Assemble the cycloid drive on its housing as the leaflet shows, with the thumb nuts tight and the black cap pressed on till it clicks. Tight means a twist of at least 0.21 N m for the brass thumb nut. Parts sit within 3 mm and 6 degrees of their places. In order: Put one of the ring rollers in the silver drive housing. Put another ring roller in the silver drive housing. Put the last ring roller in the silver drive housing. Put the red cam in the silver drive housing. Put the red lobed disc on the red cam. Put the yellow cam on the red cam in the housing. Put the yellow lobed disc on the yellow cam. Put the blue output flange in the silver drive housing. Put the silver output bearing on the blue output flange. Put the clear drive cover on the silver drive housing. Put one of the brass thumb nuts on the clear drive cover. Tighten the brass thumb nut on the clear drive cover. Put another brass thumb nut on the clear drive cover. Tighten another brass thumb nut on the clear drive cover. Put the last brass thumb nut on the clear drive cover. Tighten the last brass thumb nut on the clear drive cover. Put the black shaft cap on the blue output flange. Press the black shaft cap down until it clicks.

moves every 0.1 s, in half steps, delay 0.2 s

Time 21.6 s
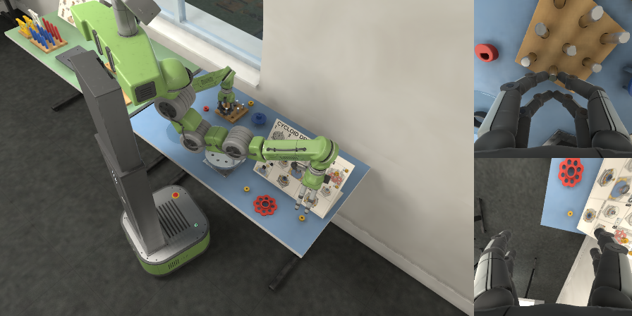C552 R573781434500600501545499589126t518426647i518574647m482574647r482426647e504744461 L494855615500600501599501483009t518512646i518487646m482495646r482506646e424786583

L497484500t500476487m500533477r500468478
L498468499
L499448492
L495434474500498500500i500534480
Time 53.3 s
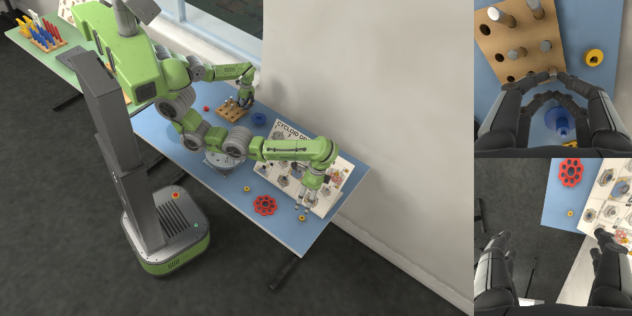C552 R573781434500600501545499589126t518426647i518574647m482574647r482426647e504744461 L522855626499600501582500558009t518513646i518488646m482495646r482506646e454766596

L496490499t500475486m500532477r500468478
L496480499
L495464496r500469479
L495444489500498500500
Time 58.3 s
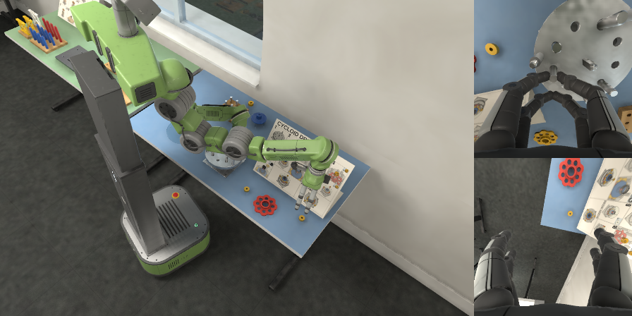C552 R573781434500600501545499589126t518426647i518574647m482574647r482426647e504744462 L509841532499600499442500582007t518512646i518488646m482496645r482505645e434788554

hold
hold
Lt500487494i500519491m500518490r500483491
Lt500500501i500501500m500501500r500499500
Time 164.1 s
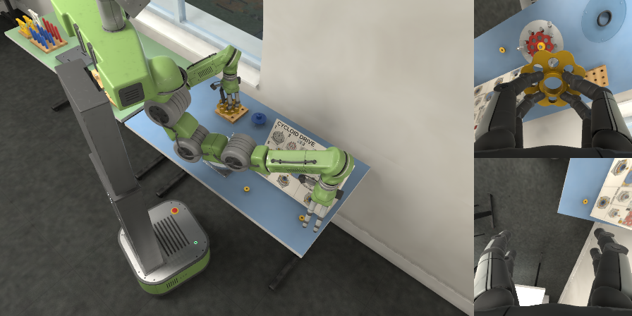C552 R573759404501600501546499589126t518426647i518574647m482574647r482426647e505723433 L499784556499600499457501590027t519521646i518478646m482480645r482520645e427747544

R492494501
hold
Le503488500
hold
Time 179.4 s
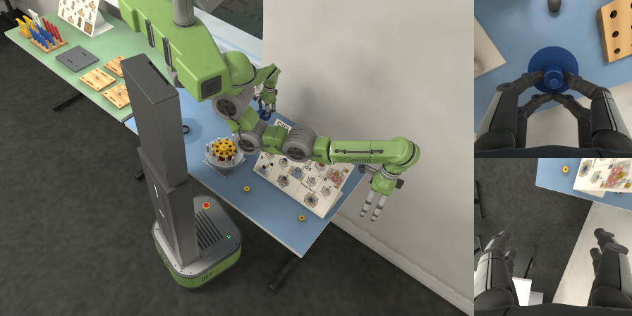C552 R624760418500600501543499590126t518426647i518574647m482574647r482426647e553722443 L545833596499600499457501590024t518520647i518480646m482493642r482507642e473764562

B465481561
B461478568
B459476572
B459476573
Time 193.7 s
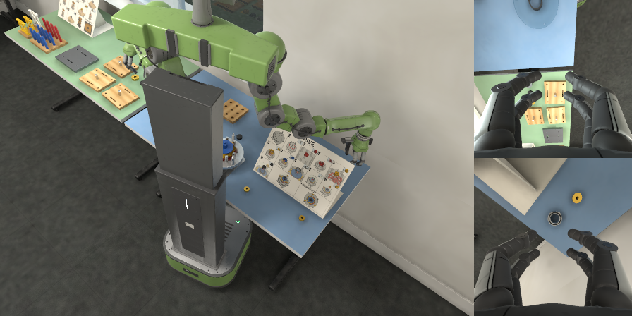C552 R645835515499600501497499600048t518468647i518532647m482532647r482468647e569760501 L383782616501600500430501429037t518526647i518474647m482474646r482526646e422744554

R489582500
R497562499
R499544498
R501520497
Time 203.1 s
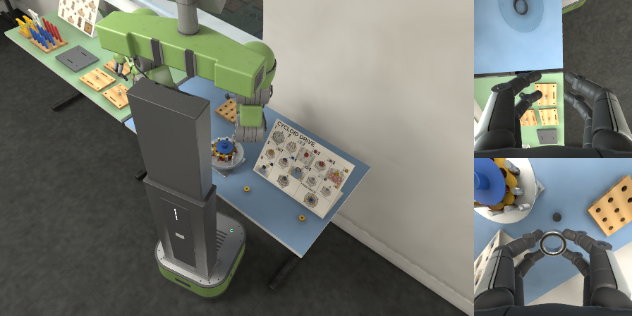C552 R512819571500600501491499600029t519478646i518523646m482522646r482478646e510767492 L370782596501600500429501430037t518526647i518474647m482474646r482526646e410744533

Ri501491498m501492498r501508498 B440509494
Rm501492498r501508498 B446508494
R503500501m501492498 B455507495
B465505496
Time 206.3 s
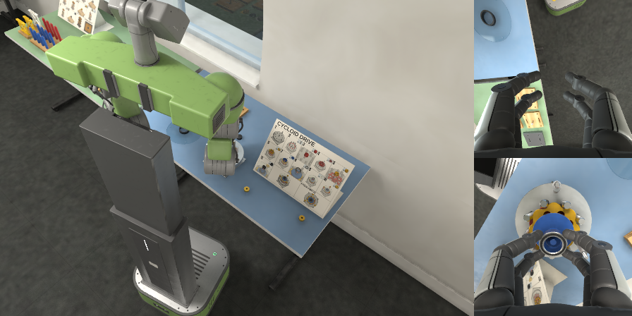C552 R494829540499600501494499600029t518478646i518523646m482522646r482478646e490770461 L353782569501600500427501432037t518526647i518474647m482474646r482526646e390744505

R499524498
R499518498
R501510497
R501502497t500508498i500488497m500488497r500512497
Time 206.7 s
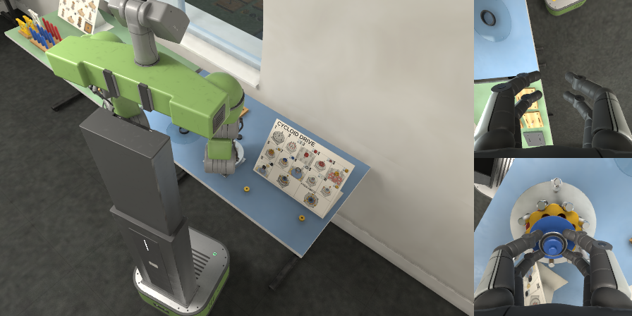C552 R494835540499600501493499600029t518478646i518523646m482522646r482478646e490771462 L353782569501600500427501432037t518526647i518474647m482474646r482526646e390744505

Rt500506499i500491498m500491498r500509498
Rt500505499i500491498m500492498r500508498
Ri500492498m500492498r500508498
Rt500503499i500495499m500495499r500505499 L506502499t500504500i500496500m500496500r500504500
Rt500501500i500498500m500499500r500502500 L524516504500504500500t500510500i500490500m500490500r500510500
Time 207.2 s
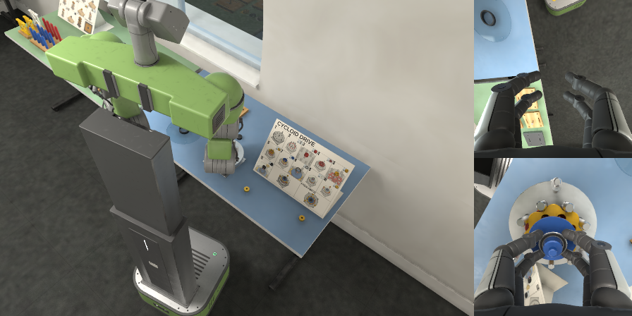C552 R494835540499600501493499600029t519478646i518522646m482522646r482478646e490771462 L353782569501600500427501432037t518526647i518474647m482474646r482526646e390744505

Rt499500500i500501500m500501500r500500499 L546534509500510500500t500512500i500488500m500488500r500512500
Rt500499500m500501500r500499500 L568550512500524500500e523528484
R500496496t500498500i500502500m500502500r500499500 L583560516500538500500e526528481
R500472496t500497500i500502500m500502500r500498500 L589562519502548499500
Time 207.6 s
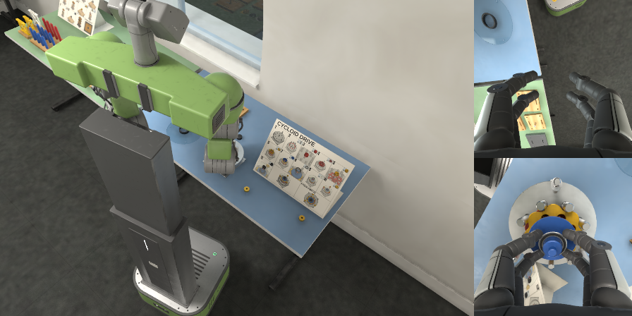C552 R494835540499600501493499600031t519477647i518523647m482523647r482477646e490771462 L362789572501600499421500439059t518538647i518463647m482463646r482537646e393748504

R506444495t500495500i500506500m500506500r500494500 L591562523502554499500
R521426488500502500500m500506500 L591562523502556499500
R542426476498506501500t500497500 L589564519502556499500
R564432463498512501500m500502500 L586564518502556499500
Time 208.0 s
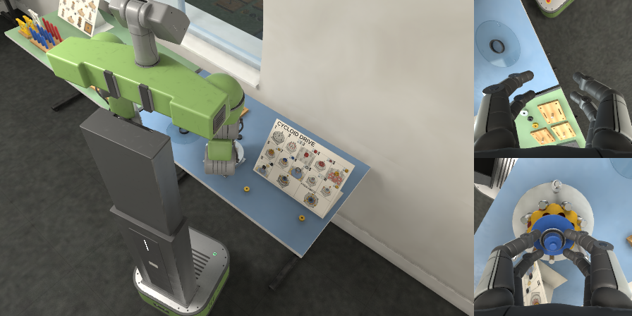C552 R495827540499600502494498600039t519472647i518527647m482527647r482473646e490770460 L379801576501600499405500467062t518539647i518461647m482461646r482539646e398755502

R582440454498518501500 L586562518502558499500
R591448450497522499500 L590562521502556499500
R595452448497526499500 L591562523504556498500
R594458446497530499500e513478485 L590562526503556496500
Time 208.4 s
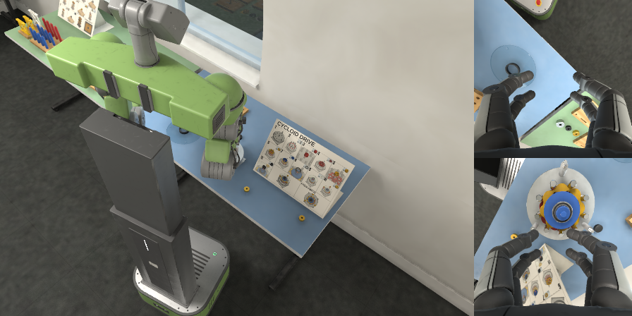C552 R511812530499600502506498600043t519470647i518530647m482530647r482471646e493767456 L400817582500600498401500513062t518539647i518461647m482461646r482539646e401760504

R591462445499530498500e512478488 L586562523501556497500
R589464441499530498500e512480488 L586562521502558499500
R587466436497530499500e511482490 L585564519502556499500
R583464433497528499500e511476490 L579566517504552498500e527516534
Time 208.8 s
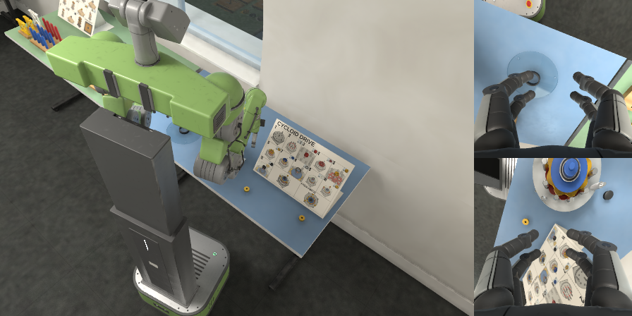C552 R528805520499600502524498597043t519470647i518530647m482530647r482471646e495763452 L418829586500600498412501547062t518539647i518461647m482461646r482539646e406762511

R581462432498528496500e512468492 L570572515503544496500
R579462429496530497500e511458490 L552578511501530497500e514508520
R577462425497530499500e511458490 L535576508502516499500
R570460420499530498500e508458489 L514564502502506499500e510506517
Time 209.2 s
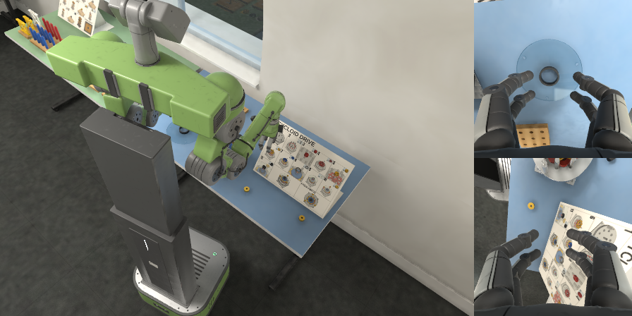C552 R548796505500600501546499589043t519470647i518530647m482530647r482471646e497757449 L435846590499600498435501576062t518539647i518461647m482461646r482539646e412764518

R565458413499530498500e508462489 L503540501e503506507
R561458406497528499500e506480495 L496518500e499502503
R559460401497528499500
R558464403497530499500
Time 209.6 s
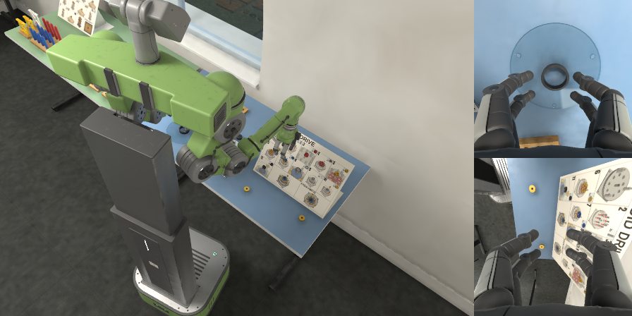C552 R561789489500600502562499578043t519470647i518530647m482530647r482471646e499750447 L438856590499600498437501578062t518539647i518461647m482461646r482539646e413765522

R554470405497530499500
R554468405497528499500
R553470403497526499500
R552478404499520498500
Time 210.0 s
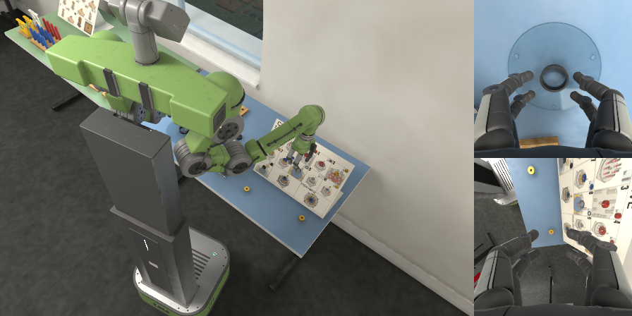C552 R573782469500600501577499564043t519470647i518530647m482530647r482471646e503745445 L437856591500600498437501578062t518539647i518461647m482461646r482539646e413765522

R547490413499514498500
R536506436497508499500
R521516461497504499500
R507512481
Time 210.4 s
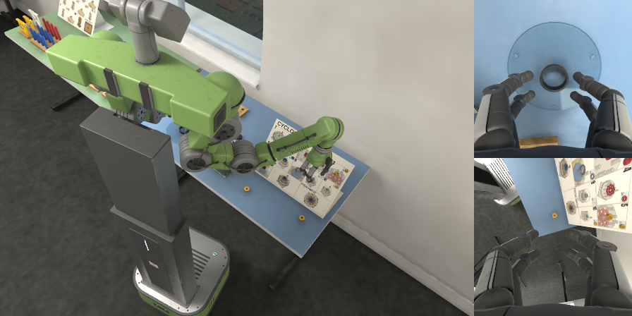C552 R583778451501600501585499553043t519470647i518530647m482530647r482471646e510743443 L437856591500600498437501578062t518539647i518461647m482461646r482539646e413765522

R499504494
hold
R497498499
L497502499
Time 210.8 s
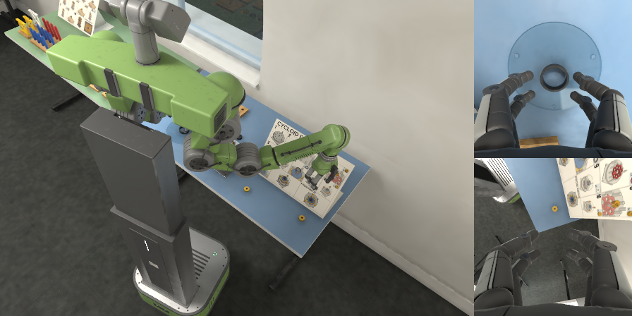C552 R585781447501600500585499552043t519470647i518530647m482530647r482471646e511745442 L437856591500600498437501578062t518539647i518461647m482461646r482539646e413765522

L498514501500498500500
L499524503
L499528503502498499500
L498526501
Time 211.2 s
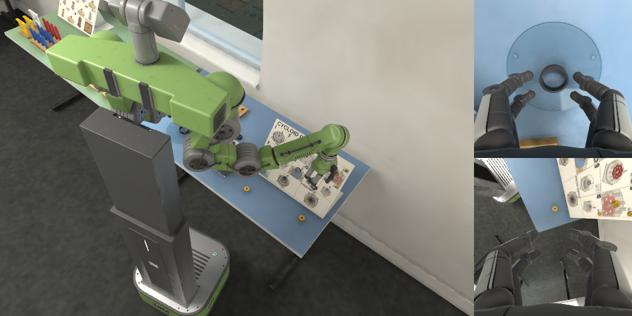C552 R585781447501600500585499552043t519470647i518530647m482530647r482471646e511745442 L437859591500600498436501577062t518539647i518461647m482461646r482539646e414764524

L497518499
L497510499
L498504496500500500500
hold
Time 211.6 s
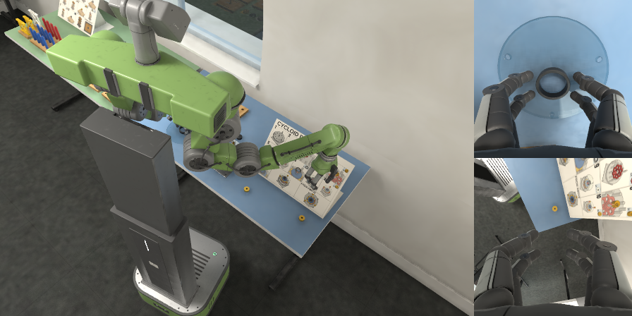C552 R585781447501600500585499552043t519470647i518530647m482530647r482471646e511745442 L437863592500600499436501577062t518539647i518461647m482461646r482539646e414764525

hold
hold
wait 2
L499496498
hold
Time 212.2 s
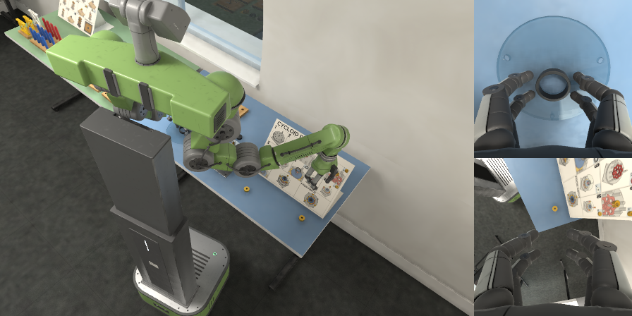C552 R585781447501600500585499552043t519470647i518530647m482530647r482471646e511745442 L437864591500600499436501577062t518539647i518461647m482461646r482539646e414764525

hold
hold
Lt500496500i500504500m500504500r500496500
Lt500490500i500510500m500509500r500491500
Lt500498500i500503500m500503500r500497500
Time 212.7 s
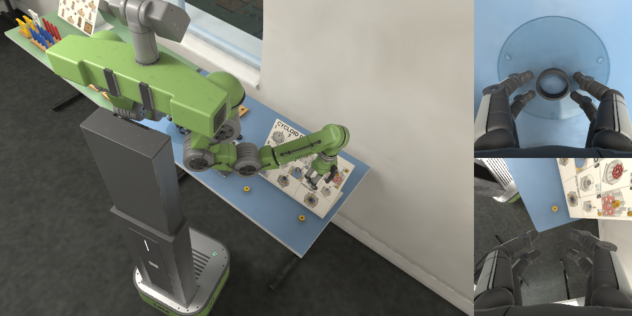C552 R585781447501600500585499552043t519470647i518530647m482530647r482471646e511745442 L437863591500600499436501577062t518539647i518461647m482461646r482539646e414764525

Lt500490498i500514497m500514498r500486498
Lt500496500i500503500m500503500r500498500
Lt500495501i500504501m500504501r500500501
Lt500493499i500511498m500512498r500488498
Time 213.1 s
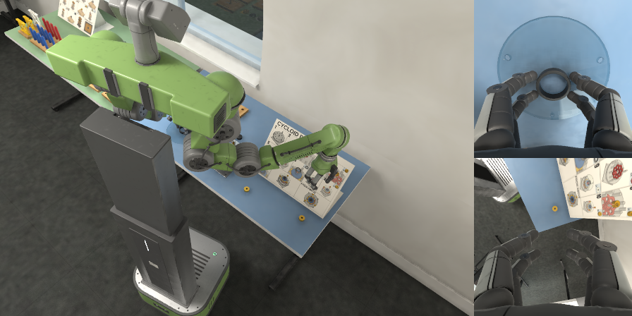C552 R585781447501600500585499552043t519470647i518530647m482530647r482471646e511745442 L437864591500600499436501577044t519530646i518470646m482470646r482531646e414764525

Lt500483495i500525492m500526492r500474492
Lt500480492i500529489m500529489r500470489
Lt500485495i500523493m500523493r500477493
Lt500488497i500518495m500519495r500481495
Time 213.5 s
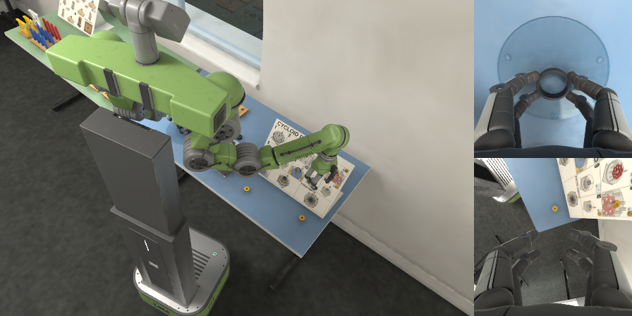C552 R585781447501600500585499552043t519470647i518530647m482530647r482471646e511745442 L437864591500600499436501577041t519529647i518472646m482472646r482529646e414764525

Lt499489497i500517495m500517495r500483496
Lt499490497i500516495m500516495r500484496
Li500515496r500484496
Lm500515496
L498498501i500516496m500516496
L498494501
L498488501
L500478500
L501466497
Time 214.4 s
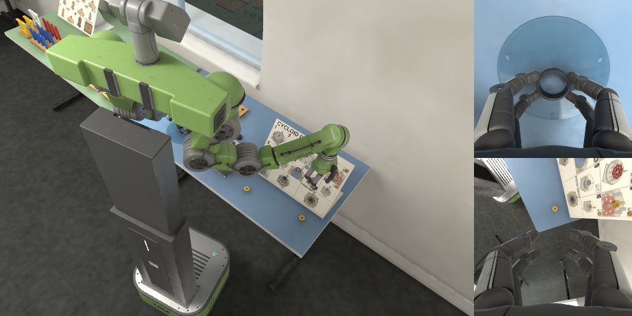C552 R585781447501600500585499552043t519470647i518530647m482530647r482471646e511745442 L437863591500600499436501577041t519529646i518472646m482471646r482529646e414764525

L505446493500498500500
L513428485500496500500
L525416477500494500500
L535410467500490500500
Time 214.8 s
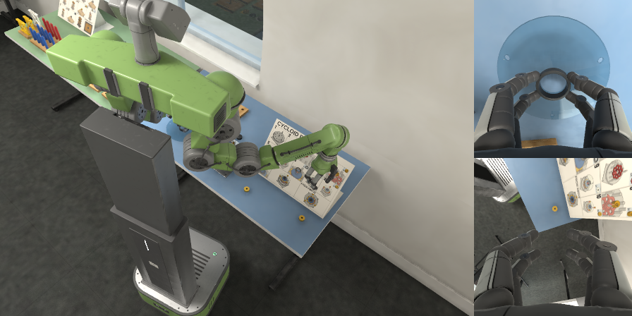C552 R585780447501600500585499552043t519470647i518530647m482530647r482471646e511744442 L438854591500600499435501576041t519529646i518472646m482471646r482529646e413765519

L543406460498488501500
L545408456498488501500
L550412456497488499500
L555416453497488499500
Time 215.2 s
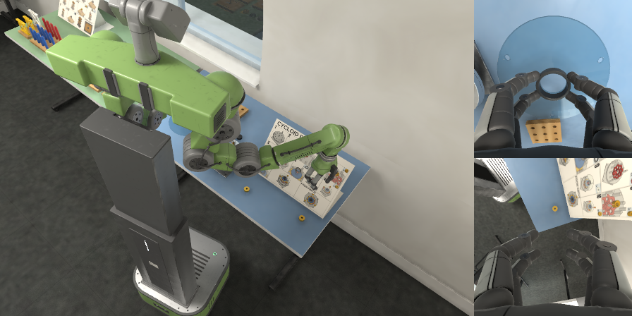C552 R585781447501600500585499552043t519470647i518530647m482530647r482471646e511744442 L447833582500600500429500571041t519529646i518472646m482471646r482529646e413764511

L559422447498488501500
L563430441498486501500
L568440434497486499500
L574452431497488499500
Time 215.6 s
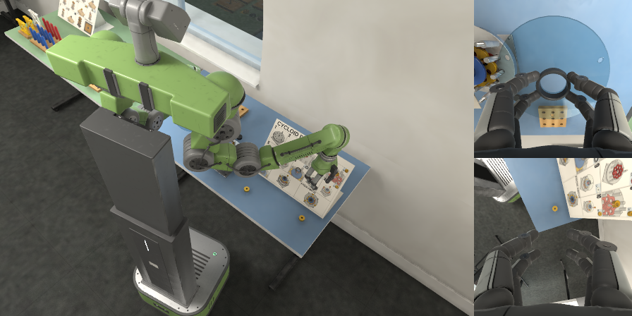C552 R585781447501600500585499552043t519470647i518530647m482530647r482471646e511745442 L459817571500600499423500564041t519529646i518472646m482471646r482529646e415761506

L576470428500488500500
L578490427500488500500
L581510423497486499500
L580524426497488499500
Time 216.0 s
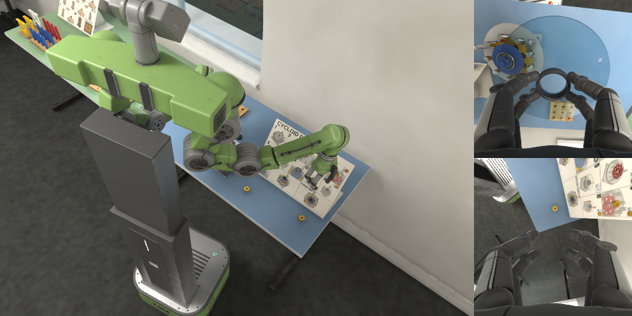C552 R585781447501600500585499552043t519470647i518530647m482530647r482471646e511745442 L473811559500600500418500557041t519529646i518472646m482471646r482529646e419760503

L572536432499490498500
L558544445499494498500
L536550465499496498500
L517550481
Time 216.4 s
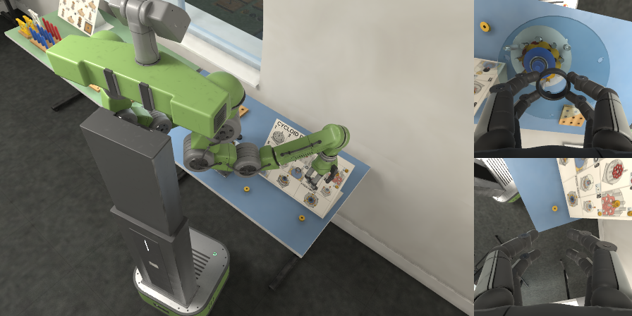C552 R585781447501600500585499552043t519470647i518530647m482530647r482471646e511745442 L489817544499600499414500551041t519529646i518472646m482471646r482529646e425763501

L505542491
L499528498
L496514500
hold
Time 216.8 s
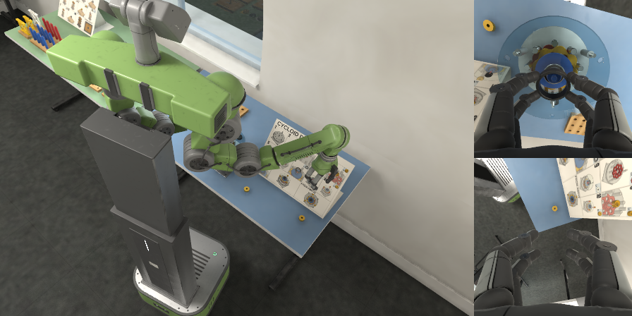C552 R585781447501600500585499552043t519470647i518530647m482530647r482471646e511745442 L494827540499600499413500550041t519529646i518472646m482471646r482529646e426765501

hold
L496500497
L495506498
L493516499
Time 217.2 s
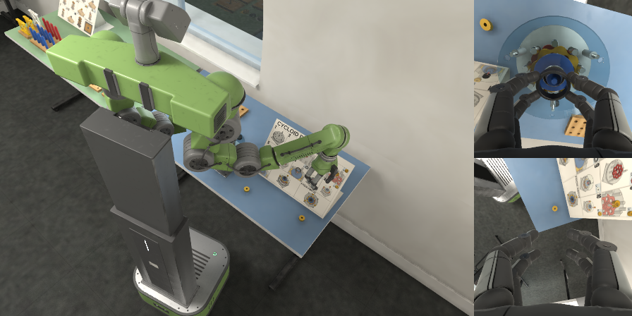C552 R585781447501600500585499552043t519470647i518530647m482530647r482471646e511745442 L493828540500600499413501550041t519529646i518472646m482471646r482529646e426765500

L496524500
L497522499501500497500
L497516499
L497508499
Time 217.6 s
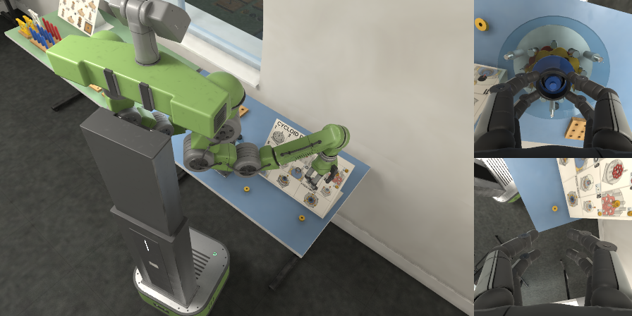C552 R585781447501600500585499552043t519470647i518530647m482530647r482471646e511745442 L493833540501600499413501550041t519529646i518472646m482471646r482529646e425767500

hold
hold
R500522509500496500500t500503500i500497500m500497500r500502500 L497500499t500493498i500512497m500513497r500488497
R503546521500486500500t500503499i500496499m500496499r500504499e500522504 Lt500498499i500504499m500504499r500496499
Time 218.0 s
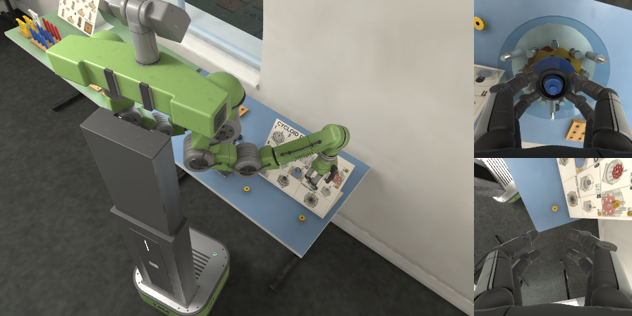C552 R585781447501600500585499552043t519470647i518530647m482530647r482471646e511745442 L493834540501600499413501550041t519529646i518472646m482471646r482529646e425767500

R509566527500464500500t500509498i500487497m500487497r500513497 L497498499500498500500t500501500i500499500m500499500r500501500
R509578527502446499500t500501500i500499500m500499500r500500501 L497494499t500501500i500499500r500501500
R504582522502434499500t500505499i500493499m500493499r500506499 L497474499t500501500i500498500m500498500r500501500
R499580516501428497500t500497501i500504501m500504501r500496501 L492452502t500502500i500498500m500498500r500502500
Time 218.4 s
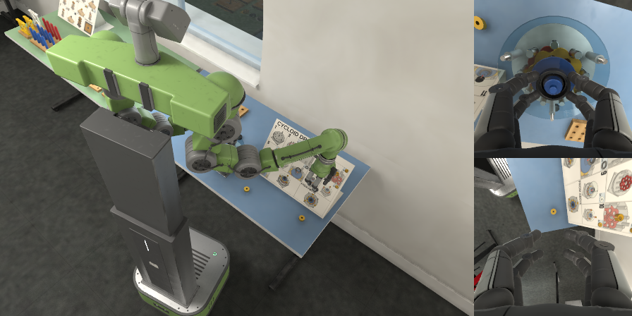C552 R587794453500600500571500571029t519477646i518522645m482522645r482478645e511751443 L493834540501600499413501549045t519531646i518470646m482470646r482531646e425767500

R498582510501424497500m500503501r500497501 L469440510500498500500t500505500i500494500m500494500r500505500
R499586503501422497500i500505501 L442440519498494501500
R500592500502422499500 L422444531498486501500
R499596498502422499500 L410452539499478503500
